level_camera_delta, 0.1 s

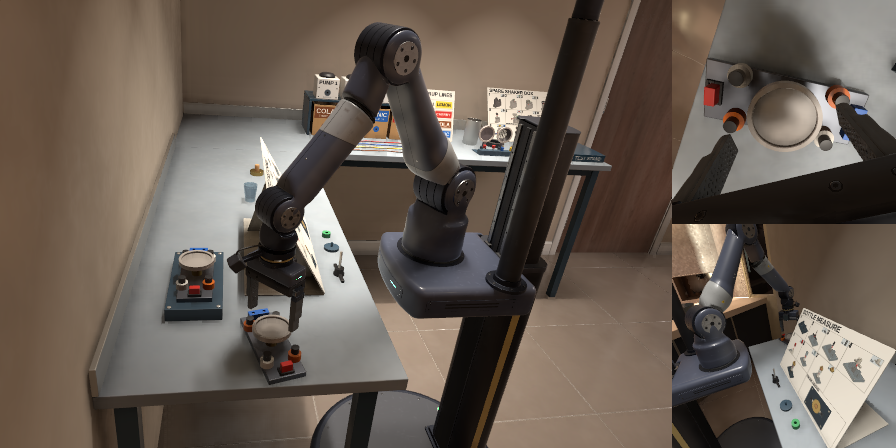R -62 588 807, 0 100 0, -82 0 58, 97. Base. Camera 676, 5 43 90, 99 -11 0

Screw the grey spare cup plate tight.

R500503501500483500500 B500500500
